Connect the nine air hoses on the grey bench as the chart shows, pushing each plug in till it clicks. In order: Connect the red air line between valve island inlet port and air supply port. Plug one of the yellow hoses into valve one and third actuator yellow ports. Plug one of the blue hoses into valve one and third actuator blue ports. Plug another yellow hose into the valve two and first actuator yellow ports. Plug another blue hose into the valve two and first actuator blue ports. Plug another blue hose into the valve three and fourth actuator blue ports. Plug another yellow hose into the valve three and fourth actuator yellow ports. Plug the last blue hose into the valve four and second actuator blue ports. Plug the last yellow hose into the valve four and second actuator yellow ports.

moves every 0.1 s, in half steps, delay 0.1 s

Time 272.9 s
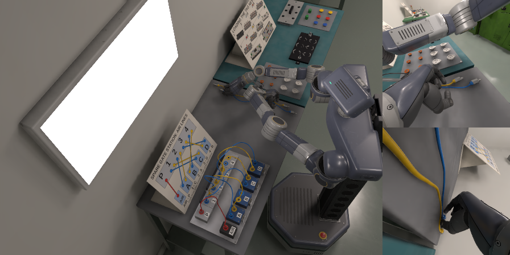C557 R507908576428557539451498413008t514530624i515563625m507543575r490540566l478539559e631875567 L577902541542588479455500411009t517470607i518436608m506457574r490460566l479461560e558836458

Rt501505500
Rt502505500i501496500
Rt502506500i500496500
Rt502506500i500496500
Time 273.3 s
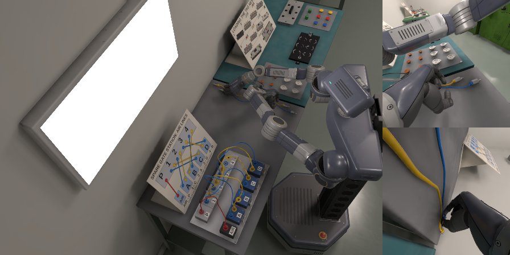C557 R507908576428557539451498413003t513534625i516560625m507543575r490540566l478539559e631875567 L577902541542588479455500411009t517470607i518436608m506457574r490460566l479461560e558836458

Rt502504499i500498499
Rt503510497i502492497m500500498r500500498l501500499
Rt503513496i502489497m500500497r500500497l501500497
Rt503513496i502488497m500500497r500500497
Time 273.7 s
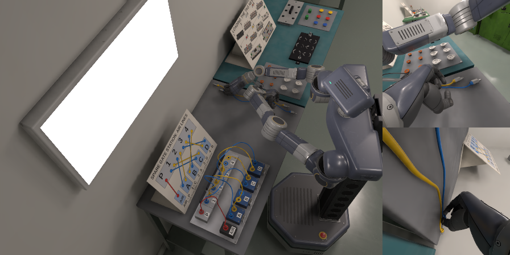C557 R507908576428557539451498413000t513536625i516558625m507544574r490540566l479539559e631875567 L577902541542588479455500411009t517470607i518436608m506457574r490460566l479461560e558836458

Rt503514496i502488496m500500497r500500497l501500497
Rt503515495i502487495m500500497r500500497
R502498498i502486495m500500497r500500497l500501498
R502494498m500500497r500500497l500500498
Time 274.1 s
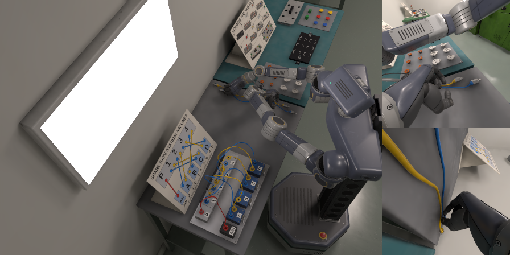C557 R507908576428557539451498413000t513537625i516557626m507544570r490540562l479539555e631875567 L577902541542588479455500411009t517470607i518436608m506457574r490460566l479461560e558836458

R500488498
R500478498m500500497r500501497l500501498
R502466498
R502448498m500500497l500501498
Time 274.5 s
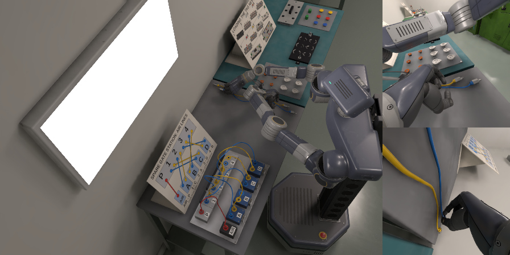C557 R507905576428558539451498413000t513537624i516557626m507544566r490540558l479540553e631873568 L577902541542588479455500411009t517470607i518436608m506457574r490460566l479461560e558836458

R502430498r500501499l500501499e500458522
R501414496e499446526
R500402498m500501498r499501499l500501499e497442526
R500398498e495442524
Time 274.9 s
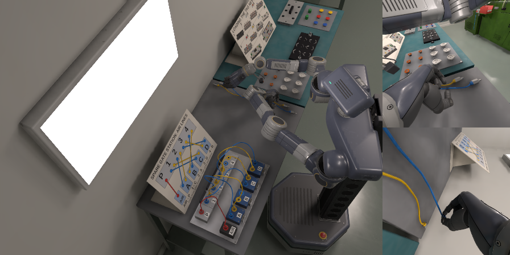C557 R507892576428557539451498413000t513537624i516557626m507544564r490541557l478541551e631865572 L577902541542588479455500411009t517470607i518436608m506457574r490460566l479461560e558836458

R500398498e494444519
R501398496r500501499e493442517
R503398496e489442514
R502406498e492448511
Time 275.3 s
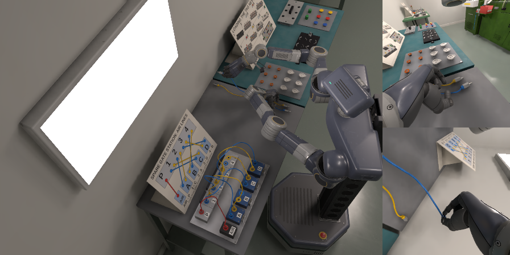C557 R507870576428558539451498413000t513537624i516557626m507545562r490542556l478542551e630852577 L577902541542588479455500411009t517470607i518436608m506457574r490460566l479461560e558836458

R500418498e488452508
R500444498
R500468498
R502486498
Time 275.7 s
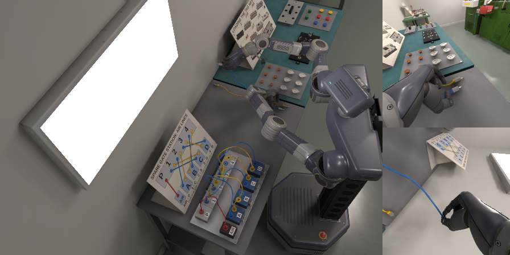C557 R507853576428558539451498413000t513537624i516557626m507545562r490543556l478542551e629841579 L577902541542588479455500411009t517470607i518436608m506457574r490460566l479461560e558836458

hold
hold
hold
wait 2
L504514493500492500500
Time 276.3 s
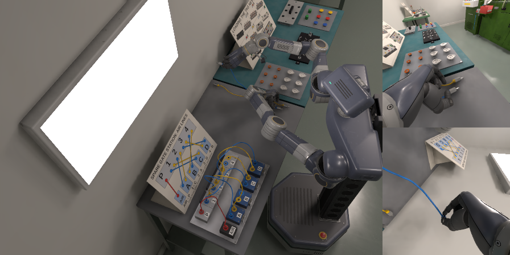C557 R507852576428557539451498413000t513537624i516557626m507545562r490543556l478542551e629841579 L577902541542588479455500411009t517470607i518436608m506457574r490460566l479461560e558836458

L506530491500486500500
L504538493500488500500
L503540495502492500500
L505532495
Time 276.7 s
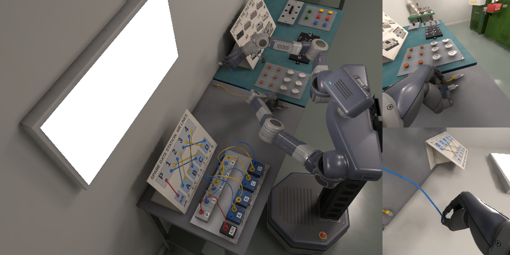C557 R507852576428557539451498413000t513537624i516557626m507545562r490543556l478542551e629841579 L578908540543588482462500408009t517470607i518436608m506457574r490460566l479461560e555837455

L503518496
L500506498500500500500
hold
hold
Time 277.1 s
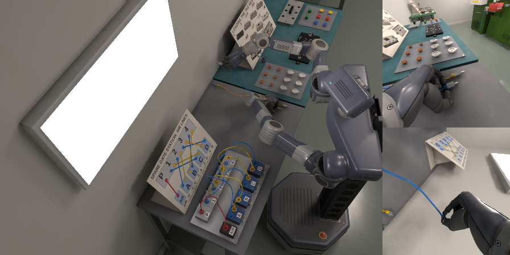C557 R507852576428557539451498413000t513537624i516557626m507545562r490543556l478542551e629841579 L578912540544588483463500407009t518470607i518436608m506457574r490460566l479461560e555840455

R500498498 Lt499496500i500504500
Li501505500
Lt500496500i501505500
Li501505500
Lt500498500i500505500
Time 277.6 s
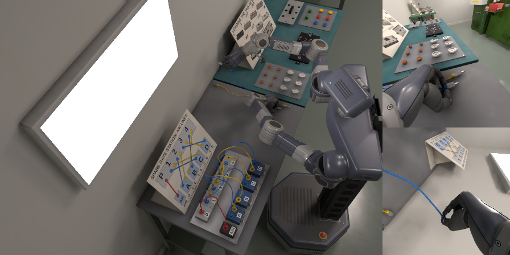C557 R507852576428557539451498413000t513537624i516557626m507545562r490543556l478542551e629841579 L578912540544588483463500407004t518467607i518439608m506457574r490460566l479461560e555840455

Li500500499
Lt500498498i501505497m500500499r500500499l500500499
Lt500497497i501506497m500500498r500500497l500500498
Lt500496498m500500497l500500497
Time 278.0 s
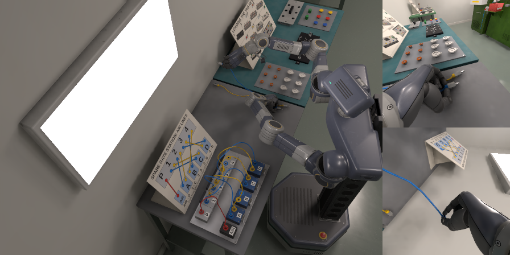C557 R507852576428557539451498413000t513537624i516557626m507545562r490543556l478542551e629841579 L578912540544588483463500407001t518465607i519442608m506457574r490460566l479461560e555840455

Lt500495498i500506498m500500497r500500497
Lt501494497i501507497m500500497r500500497l500499498
Lt501493497m500500497l500499498
Lt501492496i502508496r500499498
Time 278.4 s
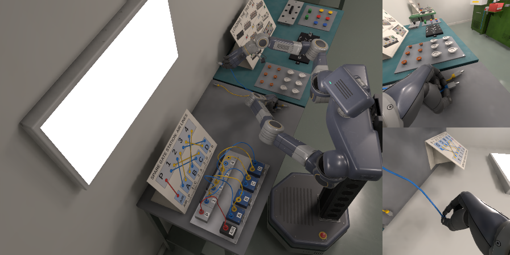C557 R507852576428557539451498413000t513537624i516557626m507545562r490543556l478542551e629841579 L578912540544588483463500407000t518465606i519444608m506457570r490460562l479460556e555840455

L503498496
R501498494498502498500 L503494496t501491495i502509495m500499498r500499498l500500499
R501498486495504495500 L503486495t501490495i501510495l500499498
R501500476489506494500 L501476494t500492496i500508496m500500497r500499497
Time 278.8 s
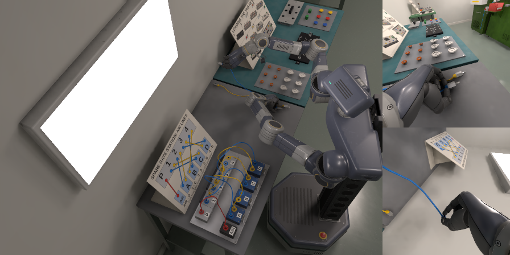C557 R507852576429558539451498413000t513537624i516557626m507545562r490543556l478542551e629840579 L578912540544588483463500407000t518465606i520444608m506456568r490459560l478460555e555839455

R499504465484510491500 L496462489504502503500t500494497i499507497m500500497l500499498
R498510457480512488500e491470502 L492448480509504504500t501493497r500499498l500499498
R498512451478514489500 L489434465513504507500i501506497m500499498
R496514448475516491500 L483422454519506508500r499499499
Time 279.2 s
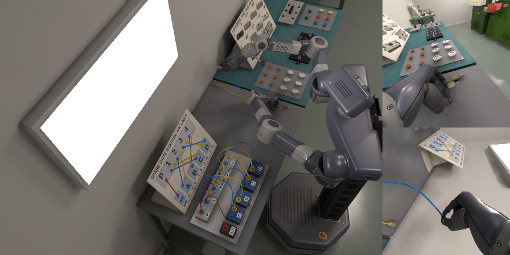C557 R507854570436567536445492417000t513537624i516557626m507545562r490543556l478542551e627835579 L577904538542589485461502408000t517465606i519445608m506456564r490458557l478458552e551833451

R496516448475518491500 L478416447523508509500
R496518448475516491500e488472500 L475414442524510511500t501491496i502508496
R498520449475516493500 L473416440528510512500t501492496i502507496r500500499
R500520447475516495500 L472420437531510510500t501491495i501509495e472458405
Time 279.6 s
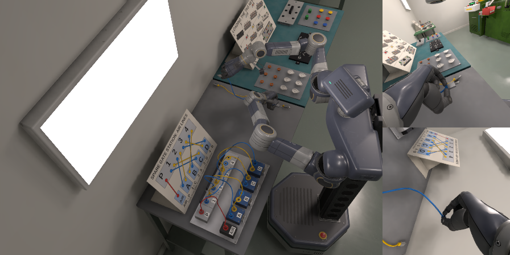C557 R506858559445578530434482427000t513537624i516557626m507545562r490543556l478542551e625829579 L572887528534594497456514411000t517465606i519445608m506455563r489457556l478458551e542818434

R501518445476514495500 L472424437533510509500t501489494i501510494e477472403
R501516443476514495500 L473428440535508507500t502488494i502511494
R502516441476514495500 L473430442535508509500t502487493i503512493
R502516437476512495500e478472496 L471430441535508509500t502485492i502513492
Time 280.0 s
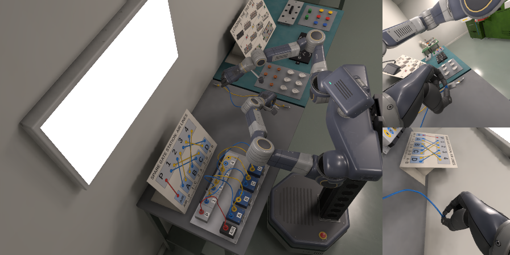C557 R506863547452585521425473440000t513537624i516557626m507545562r490543556l478542551e622824579 L565870516528594519449531420000t517465606i520445608m506455563r490457556l478458551e536811412

R502514437475512495500e475474495 L471432439535508509500
R502514437473512493500e470486496 L470434435535506511500
R502512437473510491500e468500498 L469438431532504513500
R503510435473510491500e467510500 L468440424530502514500
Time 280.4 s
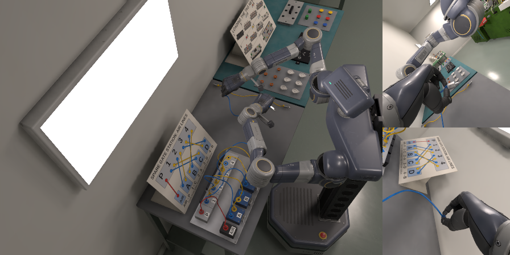C557 R506867533457590509419466453000t513537624i516557626m507545562r490543556l478542551e617818578 L558855503521588542441546433000t517465606i519446607m506455563r490457556l478458551e535813390

R500508437473510491500e464516499 L465444420525500515500
R498506436472510488500e460518498 L464448415523498517500
R497506436472508486500e458518498 L464452413523498519500
R495504436472506486500e456516495 L463454411522496521500
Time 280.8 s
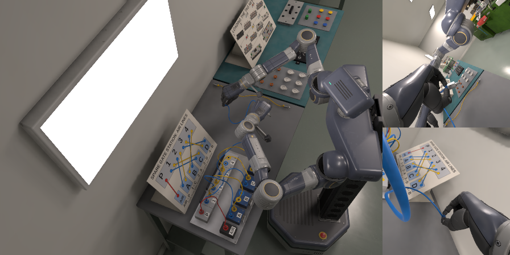C557 R506869521463593496414464464000t513537624i516557626m507545562r490543556l478542551e610821577 L551844489512581558436551442000t517465606i519446607m506455563r490457556l478458551e541816369

R492502437473506484500 L463462409520494522500
R493500435473506482500 L466468407518494524500
R493500435473506480500 L466476405515494526500
R492500437473506480500e448510483 L464482405514492529500
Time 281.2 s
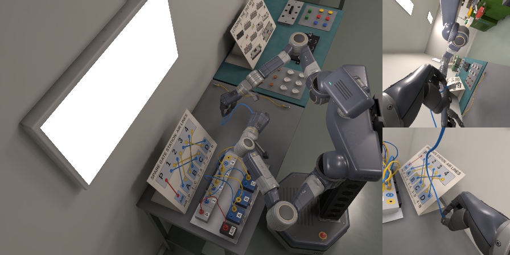C557 R504870505475594475408470477000t513537624i516557626m507545562r490543556l478542551e600825576 L541834468495569572429548449000t517465606i519446607m506455563r490457556l478458551e552821350

R488500438475504481500e445508479 L464486405514492531500
R486502438479502482500e444510476 L464490405514492531500
R484504438483502482500e444508474 L464496405514492531500
R482506439487500483500 L466502405512492531500
